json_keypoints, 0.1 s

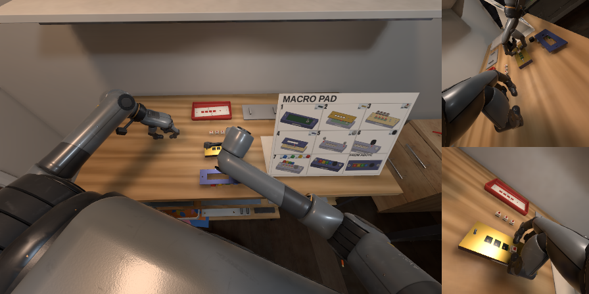R 489 140 19, 0 4 -100, 96 29 1, 10, tips 17 27 108, 25 64 109, 6 44 70, -13 41 62. L 420 383 50, 0 0 -100, -59 81 0, 10, tips 17 -28 107, 26 -65 109, 6 -43 74, -13 -40 66. Head 22 56. Camera 116 27 596, 52 21 -83, 37 -93 0
{"right": {"points": [488.9, 135.1, 139.0, 474.8, 135.3, 18.9, 503.6, 143.9, 19.3], "thumb": [17.2, 27.1, 107.5], "index": [25.5, 63.6, 109.1], "middle": [5.6, 43.7, 69.8], "ring": [-13.3, 41.0, 62.2]}, "left": {"points": [420.1, 383.1, 169.6, 411.3, 395.0, 49.6, 429.1, 370.8, 49.6], "thumb": [17.3, -27.7, 107.4], "index": [25.6, -65.2, 109.2], "middle": [5.6, -43.4, 74.3], "ring": [-13.1, -40.3, 66.3]}, "head": [0.382, 0.978]}

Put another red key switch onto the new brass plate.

{"right": {"points": [488.9, 135.1, 139.4, 475.5, 135.6, 19.3, 503.0, 143.8, 19.7], "thumb": [17.8, 28.0, 107.5], "index": [25.1, 64.0, 109.1], "middle": [5.6, 43.8, 73.6], "ring": [-13.3, 40.5, 65.5]}, "left": {"points": [420.1, 383.1, 169.6, 411.2, 395.1, 49.6, 429.1, 370.6, 49.6], "thumb": [17.3, -27.4, 107.5], "index": [25.7, -65.7, 108.3], "middle": [5.6, -43.5, 74.0], "ring": [-13.2, -40.5, 66.0]}}
